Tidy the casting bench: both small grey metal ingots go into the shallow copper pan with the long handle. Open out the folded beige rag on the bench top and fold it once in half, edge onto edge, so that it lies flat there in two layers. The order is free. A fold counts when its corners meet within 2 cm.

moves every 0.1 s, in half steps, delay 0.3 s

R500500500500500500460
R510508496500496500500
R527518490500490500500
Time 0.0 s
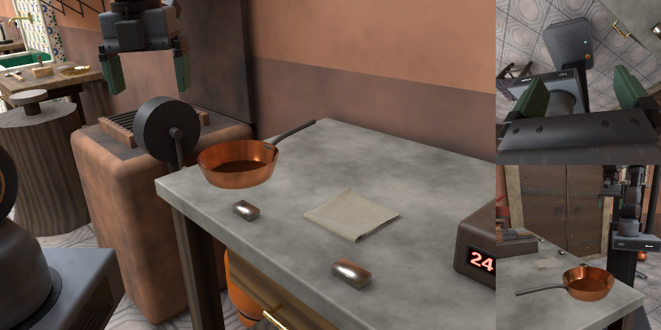C525 R463541411500600500599500486094e415466346

R546532484500482500500
R565546476500476500500
R576554470500472500500
R579554470499470499500
R579554470500470497500
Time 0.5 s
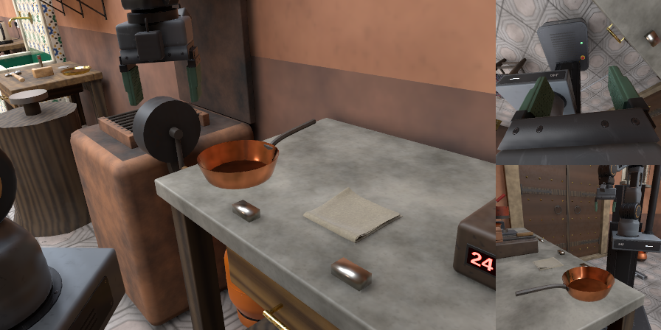C525 R469545409500600500600500493080e417466349

R581556470501470499500
R581556470500470500500
R579556470499468499500
R579556470500468497500
R579554470500468497500
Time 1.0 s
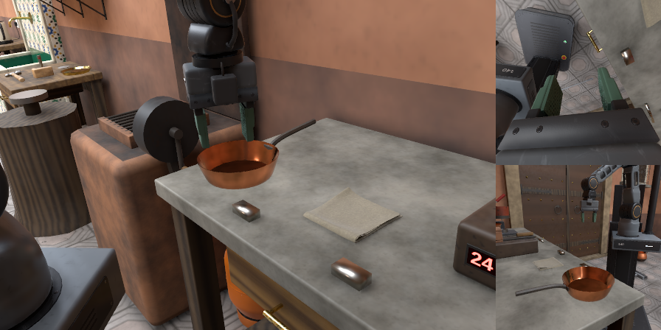C525 R490559401499600500598501521054e430467359

R569548475500468497500
R555540481499468499500
R551542482500472500500
R556554479501482499500
R560566478500492497500
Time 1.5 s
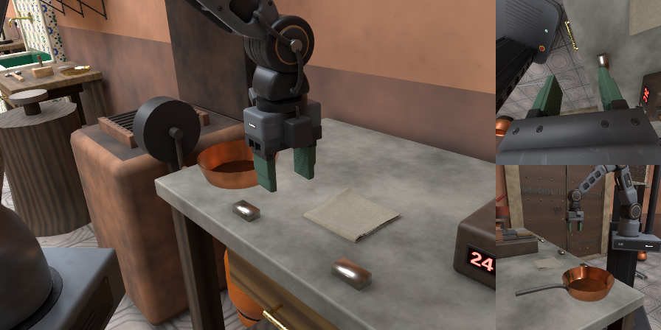C525 R512575393500600500586500551054e449473365

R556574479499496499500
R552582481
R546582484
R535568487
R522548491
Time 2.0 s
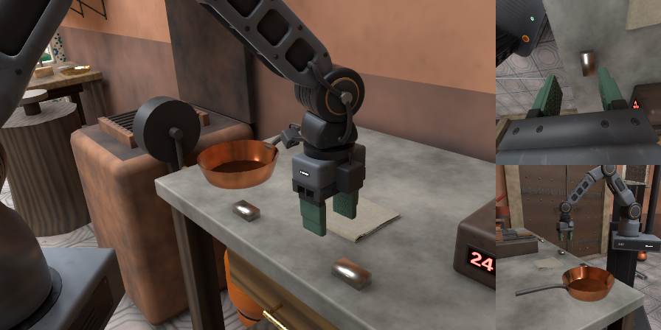C525 R527592388500600500579501562054e466483368

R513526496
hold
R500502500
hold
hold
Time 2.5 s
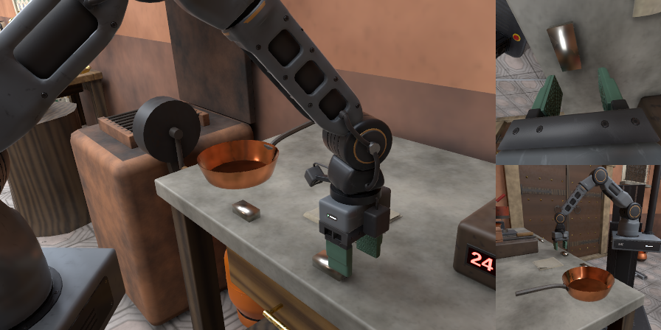C525 R534606385500600500579500562054e478495369

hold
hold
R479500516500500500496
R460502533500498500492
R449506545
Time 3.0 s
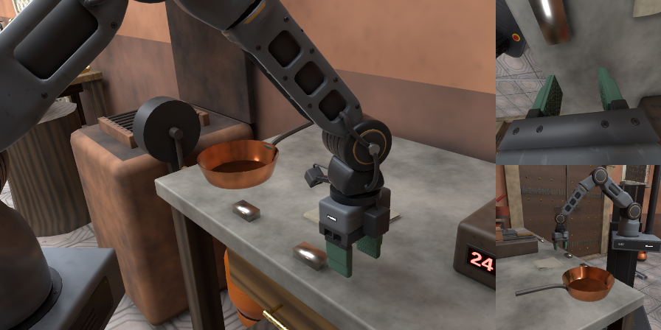C525 R534606385500600500579500562054e478495369

R446510548500498500500
R453518543
R467524535
R483528523
R492526511
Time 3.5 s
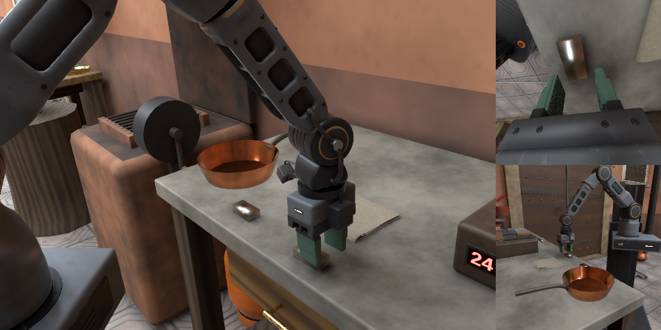C525 R523607394500600500578500563046e473492374

R497516503
hold
hold
R500500500503500500460
R500500500503500500460
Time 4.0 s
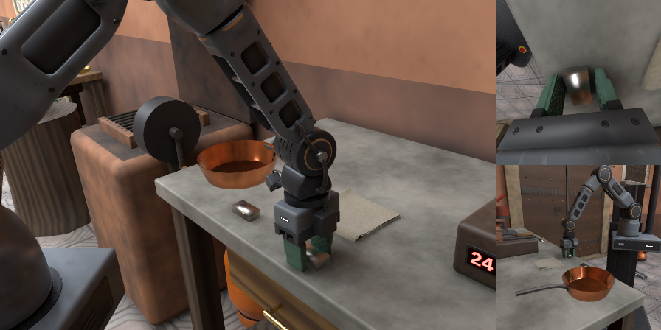C525 R518614399500600499578500563046e474495378

R500500500500500500460
hold
R500500500500500500461
R500500500500500500500
hold
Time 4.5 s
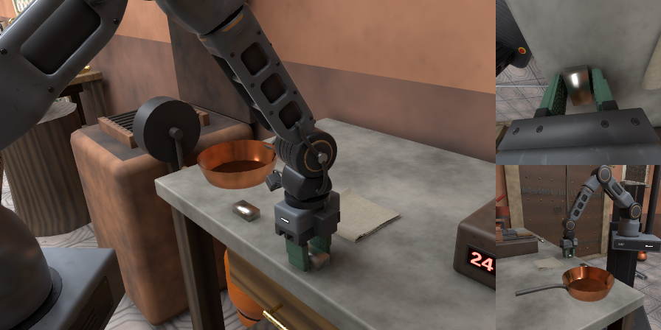C525 R518614399500600500578500563034e474495378

hold
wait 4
R499470504
R496440513
R491422533
R486424553
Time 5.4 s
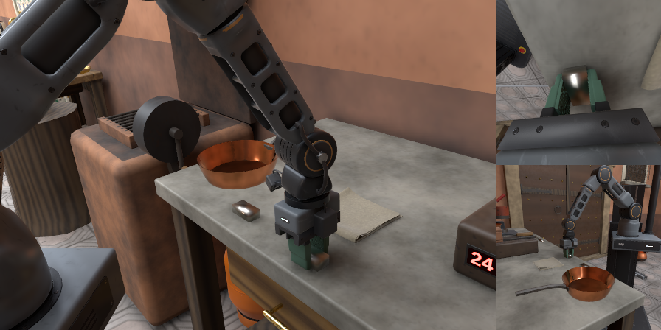C525 R518614399500600500578500563027e474495378

R480450575
R475480592
R474494602500502500500
R471498602
R471500600
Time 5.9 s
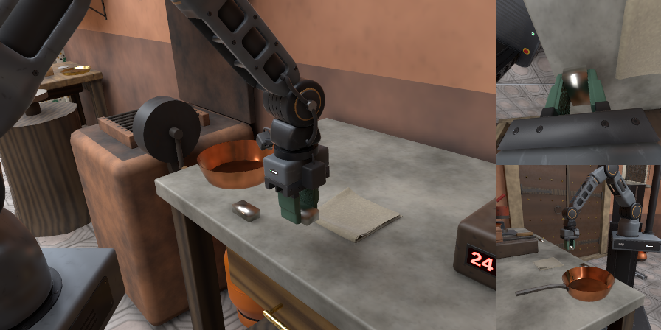C525 R515597410500600500578500563027e464487380

R472500601
R474500602501502501500
R472500601
R472500601
R472498601
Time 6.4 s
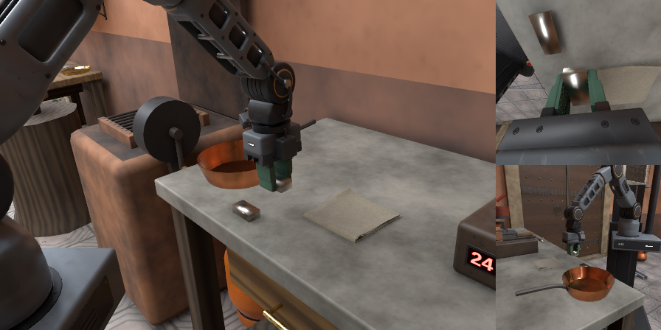C525 R507597438500600500578500562027e461492393

R472498601
R471498600500502500500
R474500594
R476504588
R480518573
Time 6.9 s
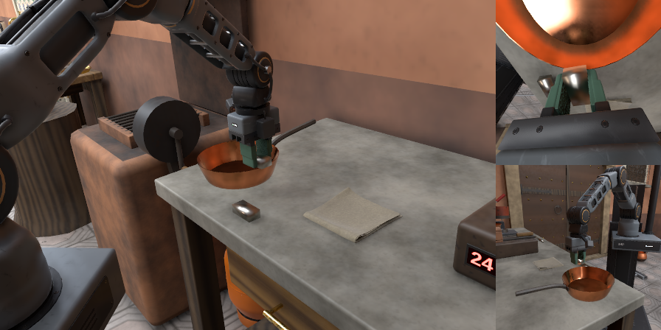C525 R499597466500600500579500561027e457503406

R486530555
R491538536
R495536520
R497522509
hold
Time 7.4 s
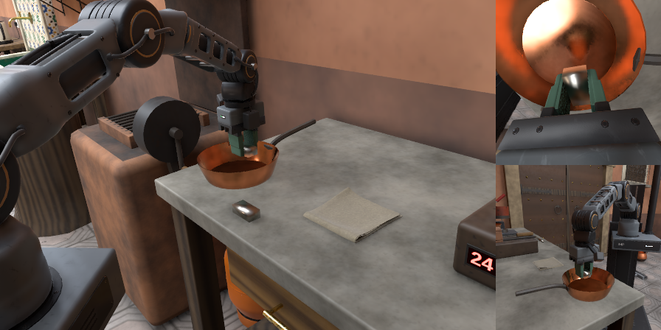C525 R493599486500600499580501561027e455522418

R501498499
hold
hold
hold
R506516500501502499500
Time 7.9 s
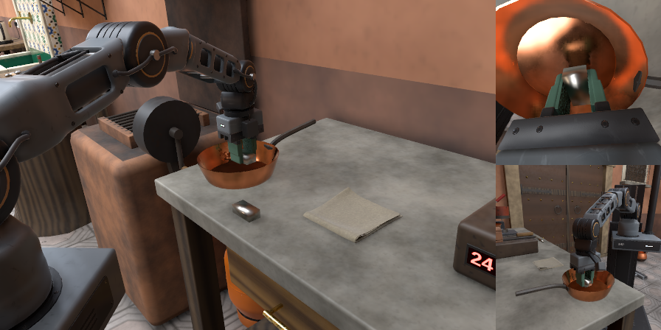C525 R492606490500600500580500561027e455528420

R510530501
R510532501
R504524501500500500513
R500514500
R500504500
hold
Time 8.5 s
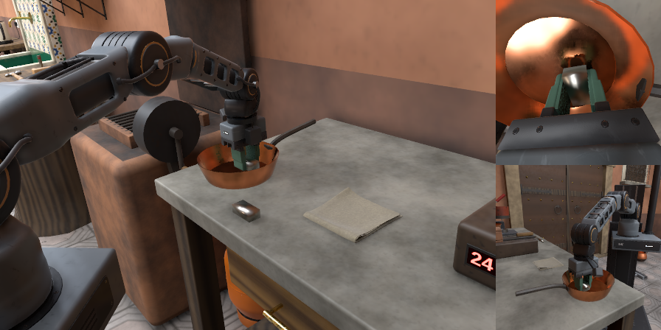C525 R494611490500600500580500560027e456532420

hold
hold
hold
hold
R500474500
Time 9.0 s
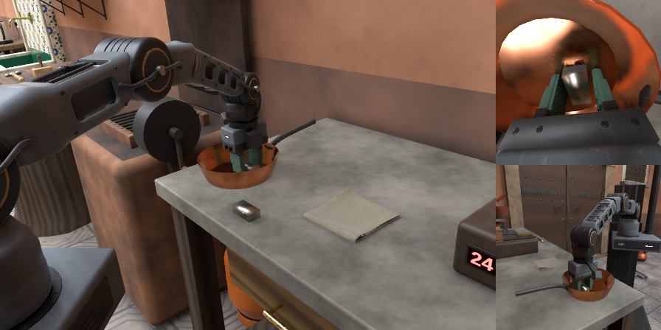C525 R494612490500600500580500560040e456534420

R500446497500500500512
R500430480
R498434459
R494456434
R494482414
R495496404
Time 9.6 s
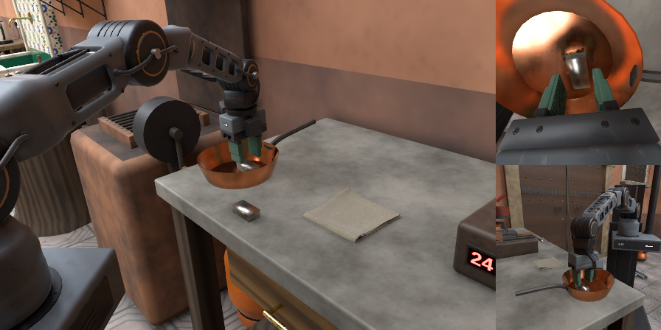C525 R494605489500600500580499560040e455524418

R494500403
R494502403499498501500
R494502405
R494504411
R494510419
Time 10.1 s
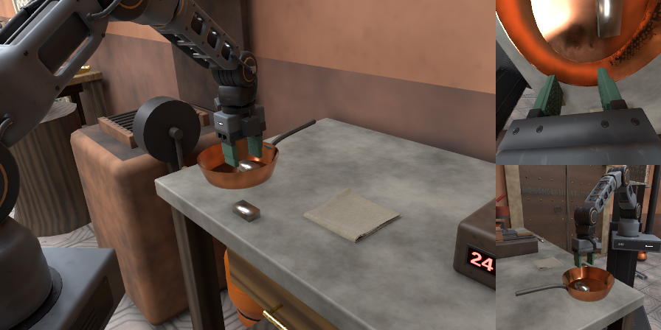C525 R493597466501600501580499560052e454500406

R496526438
R498540453
R498542470
R498536484
R500520494
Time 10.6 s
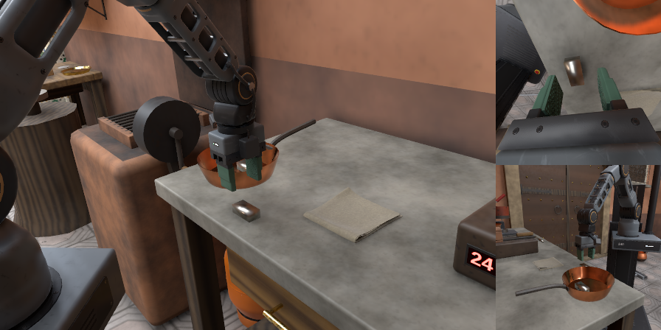C525 R491600443500600501580500561052e454490396

hold
R500500500
hold
R500502500500500500494
R503514503
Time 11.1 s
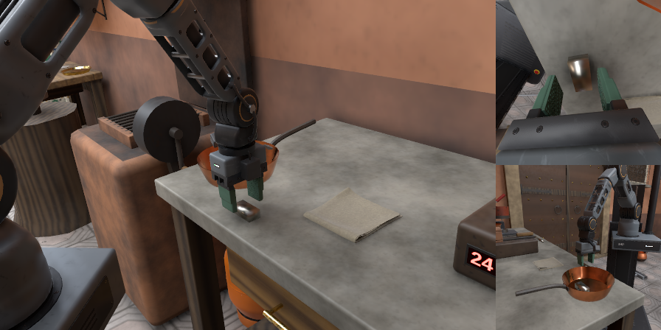C525 R491607439500600500580500561052e457492397

R506526506
R504528504
R501524501
R500512500
hold
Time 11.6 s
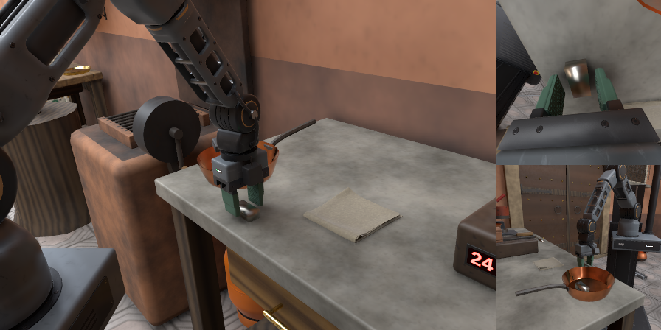C525 R492610440500600500580500561046e458495398

hold
R500500500500500500460
R500500500500500500460
R500500500500500500460
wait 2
R500500500500500500461
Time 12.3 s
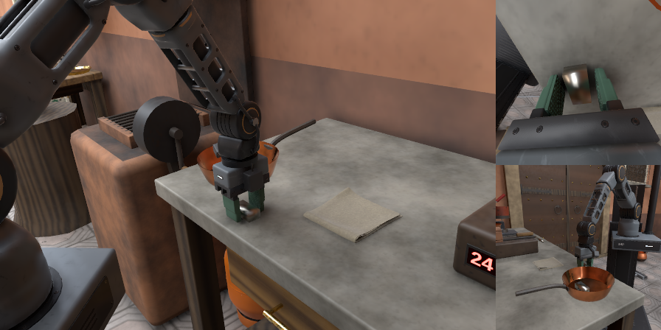C525 R492613440500600500580500561046e459497400

hold
hold
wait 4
R500474503
R499446510
R495426528
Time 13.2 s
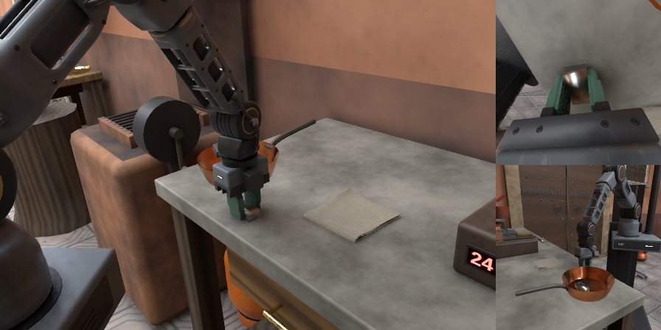C525 R492613440500600500580500560027e459497400

R491424547
R487448568
R485474585
R484494595
R484498595500500500500
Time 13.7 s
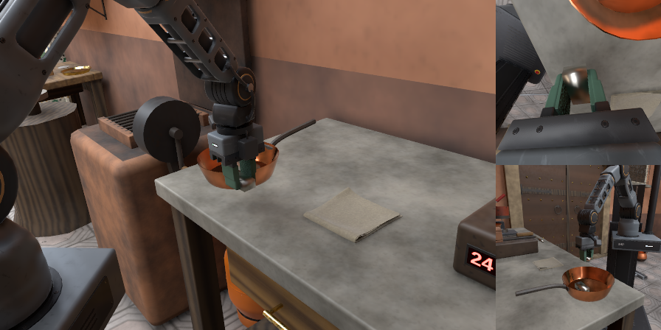C525 R491598447500600500580500560027e454491397

R485500591
R485506585
R486520570
R490534551
R496538530
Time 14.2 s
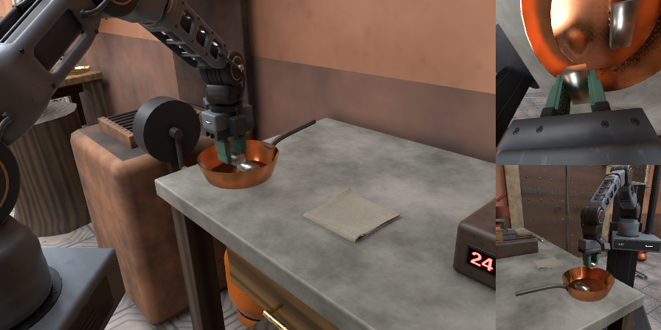C525 R486597472500600499580500560027e451501409

R499534516
R499520507
hold
hold
hold
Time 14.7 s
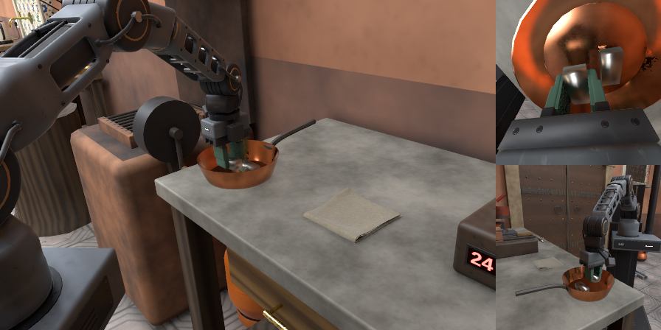C525 R484605483500600500580500560027e451514416

hold
R500514500500502500500
R499528501
R497530503
R499524501500500500513
R500512500
R501504499
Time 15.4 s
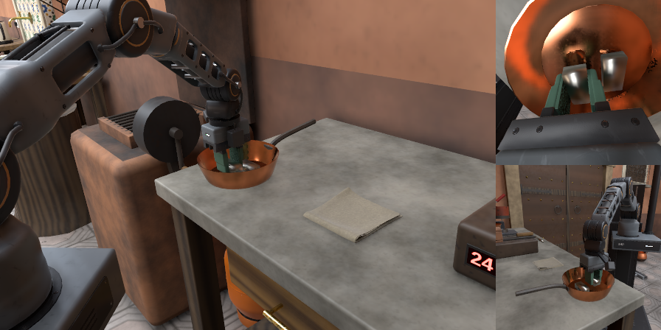C525 R484608483500600500580500560027e451516417

hold
hold
hold
R500470500
R503438497500500500496
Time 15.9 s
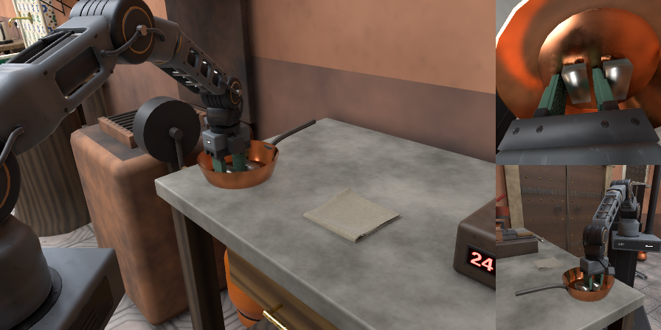C525 R484612483500600500580500560040e452518418

R522426483
R547436468
R570462453500500500500
R584488445501500499500
R589500439
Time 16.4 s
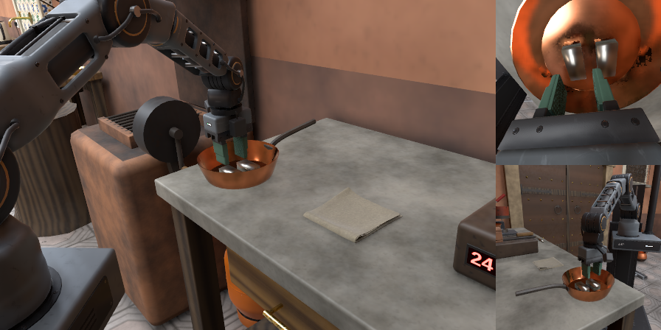C525 R486601482500600500580500560040e451512415

R589500439
R589500442500498497500
R589500442
R588500440501500499500
R589500439501500499500
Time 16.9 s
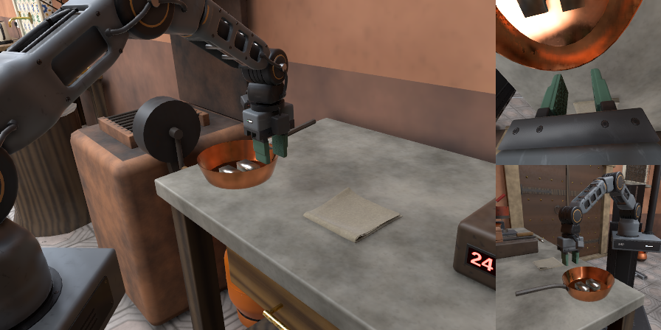C525 R510596465501600501580499560036e461508407

R591500440
R587502442500500497500
R580506446
R571512452501500499500
R554530464
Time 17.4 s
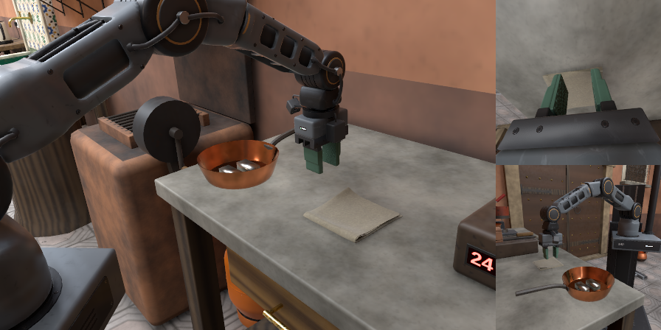C525 R533597451502600502580498561036e473513399

R539544474
R524548484
R513544493
R504524499
R501508499
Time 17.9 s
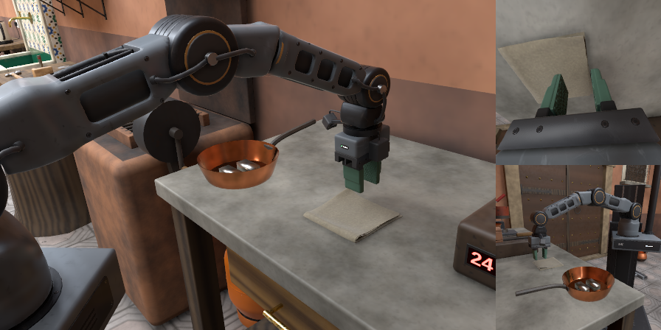C525 R551604439502600502580497561036e482525394

hold
hold
hold
R501502499
R506506497
R507508496499502499500
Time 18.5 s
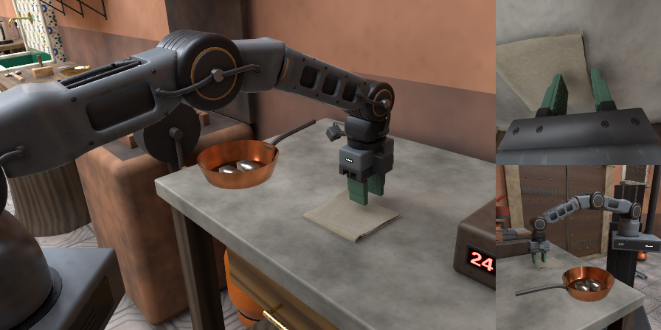C525 R552609439503600502580496560036e484530394

R507508496
R506508497500502500500
R503508497
R501506499
R500504500
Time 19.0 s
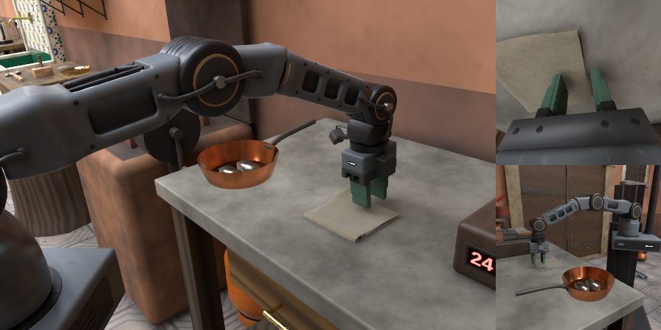C525 R553610438503600502580496560036e484532394

R500504500
R500504500
R500504500
R500504500
R500504500
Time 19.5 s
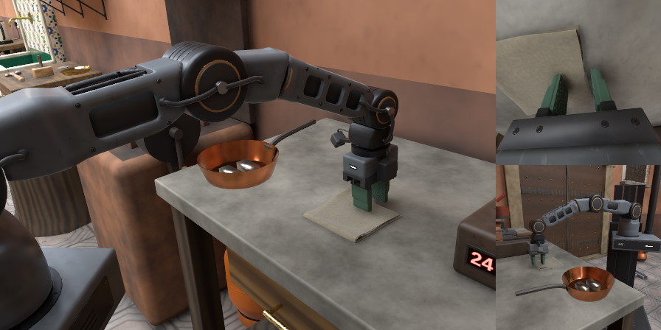C525 R554612437503600502580496559036e485534394

hold
R499504501
hold
R500500500
hold
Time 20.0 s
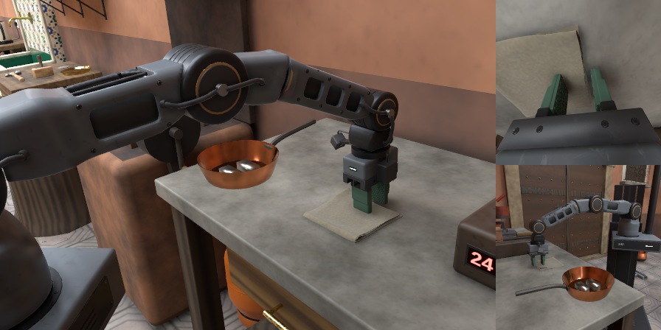C525 R554613437503600502580496559036e485535394

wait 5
R500502500
R507502496
R513502490500500500494
R515502487
R515502487500500500488
R514502486
R512500484501500499491
R512500484
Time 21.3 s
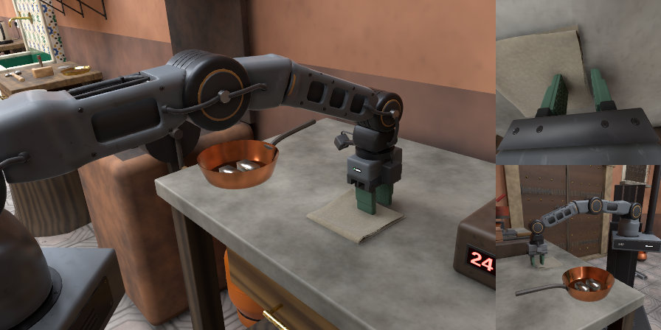C525 R555613436503600502580497559036e486537393

R512500484
R511502483
R510502484
R505500491
hold
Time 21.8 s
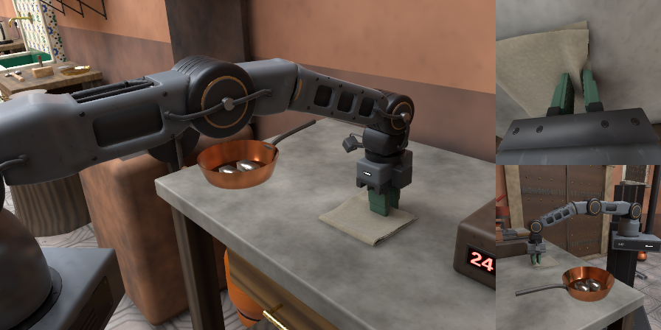C525 R559613432503600502580496559017e487539391

hold
R499502499500500500493
R497502497500500500491
R497500497500500500492
R497500497
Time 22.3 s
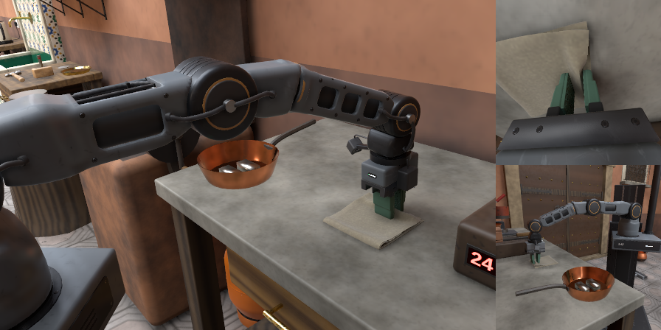C525 R560613430503600502580496559017e488539390

R499500499500500500494
R497502500
R497502500
hold
hold
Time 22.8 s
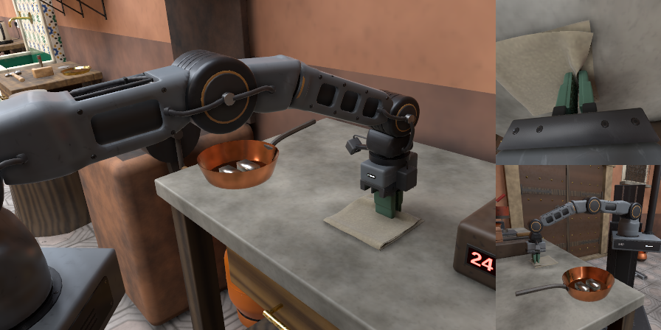C525 R560613429503600503580496559007e488537389

hold
R496496496504500493500
R487490490510500484500
R481486488517500477500
R481486488518500473500
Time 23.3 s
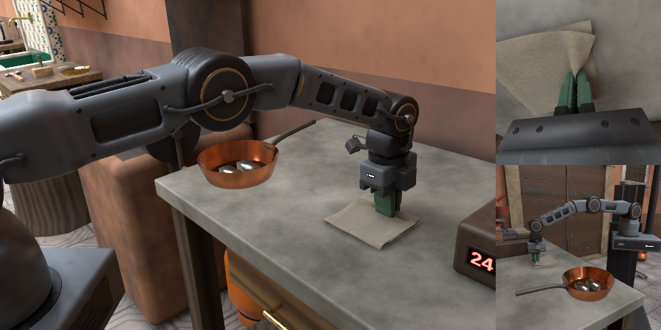C525 R559612429504600503580495559004e487536389

R478490485519500471500
R477494483521500473500
R476494482519500474500
R470496479515500478500
R461498471508500489500
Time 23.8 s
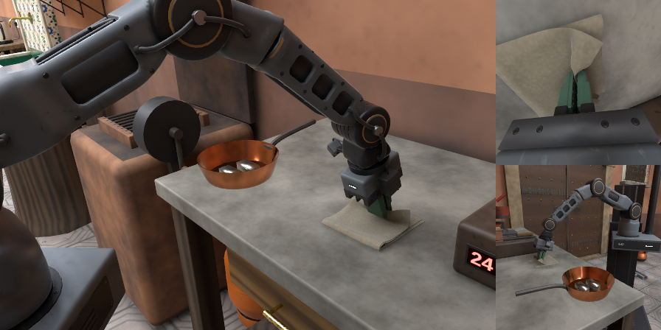C525 R554610425526595519576467556004e482512385

R454500464
R451500464499500501500
R448502464496500504500
R447502463496500507500
R448504461495500509500
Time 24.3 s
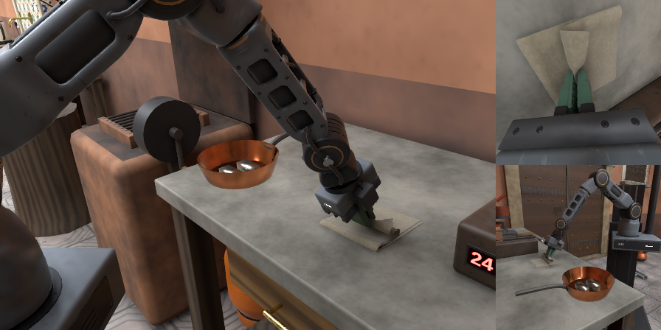C525 R544609418538588527571453552003e477500381

R447504460492498511500
R445504461489498514500
R450504466489500517500
R454504467488502519500
R460504470488500516500
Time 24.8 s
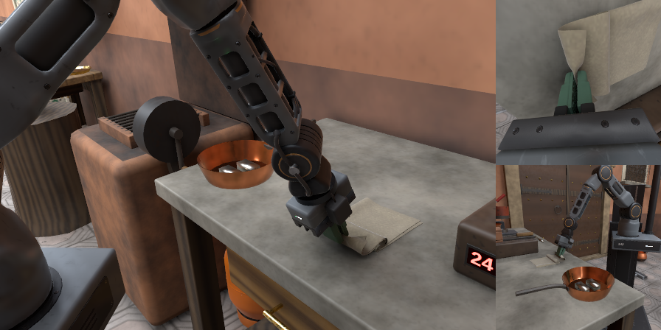C525 R530609407531592522574462555003e473493377

R463504472490500513500
R468504475492500511500
R473504479493500510500
R484502490
R494500497497500503500
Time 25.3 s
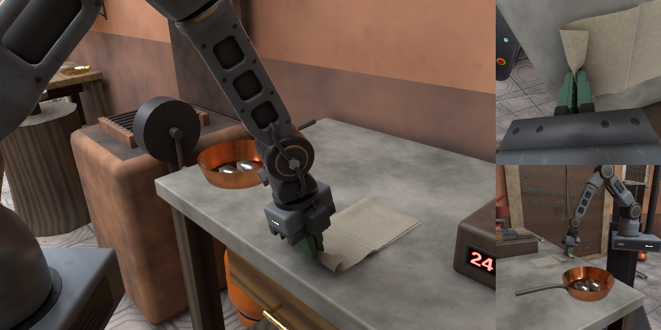C525 R518610399517598513579479558003e470489375

hold
R501500501500500500500
hold
hold
R500500500500500500518
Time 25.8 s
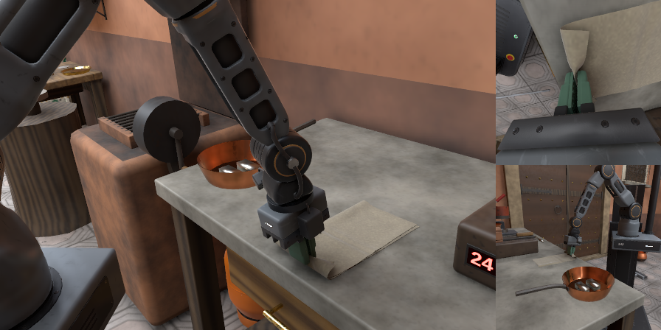C525 R516610397514599510579483559003e469488374

hold
hold
hold
hold
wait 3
R500502500499500501500
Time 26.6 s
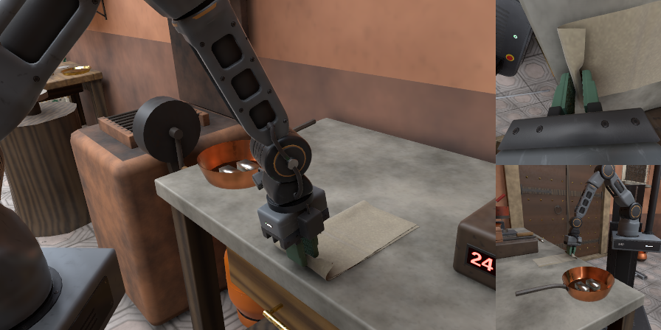C525 R516610397514599510579483559019e469488374

R496504499495500509500
R491506495490500516500
R491508492486502520500
R489508492485502522500
R486506489489500514500
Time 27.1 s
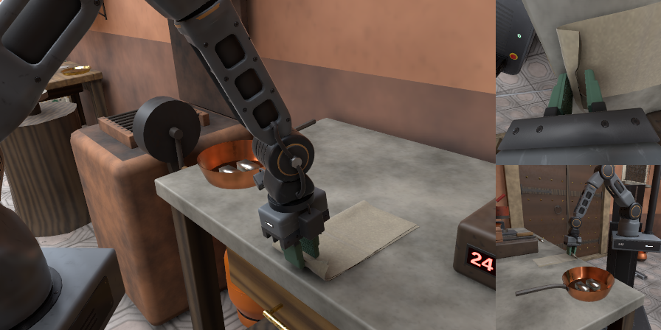C525 R515611396510599507580488559021e470489375

R480506486
R474504481
R473496479
R486470486
R501448496500502500514
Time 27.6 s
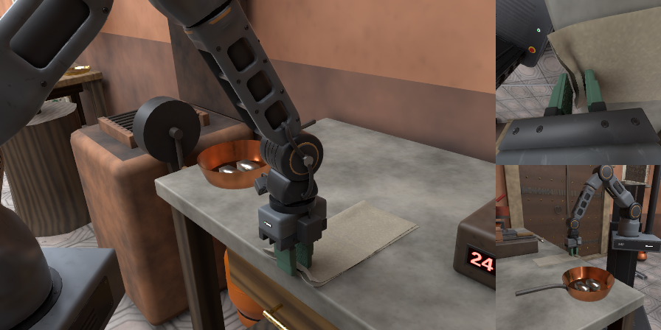C525 R511613393498600498581503559021e472491376

R513454501500512500500
R518474501500522500500
R516490501500530500500
R511496500500536500500
R508498500499538499500
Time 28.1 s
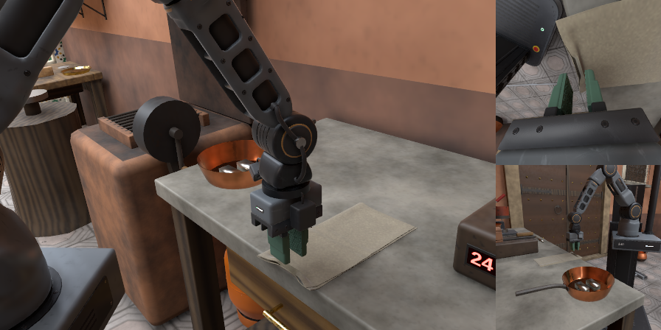C525 R510604391498600498584503554021e466485373

R508498500500536497500
R510498501500536497500
R511498500499536499500
R511500500500536500500
R513502498501536499500
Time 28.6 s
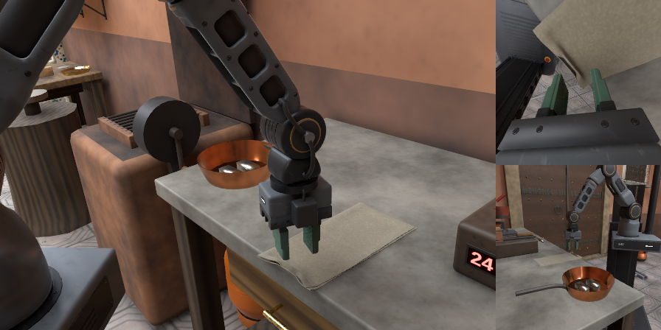C525 R513603391499600499597502523035e467485372

R514500500500536497500
R516500501500536497500
R516500501499536499500
R514500500499536499500
R514500500500536497500
